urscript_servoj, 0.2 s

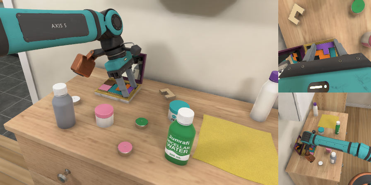R joints 18 5 93 -22 79 -97, 665 -285 39, -5 -38 -93, -99 12 0, 58. Camera 92 -449 404, 82 18 -54, 25 -97 5
servoj([0.3163, 0.0845, 1.6232, -0.3891, 1.3711, -1.6979])
rq_move(120)

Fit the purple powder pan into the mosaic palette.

servoj([0.3166, 0.0850, 1.6304, -0.3893, 1.3635, -1.6956])
rq_move(131)
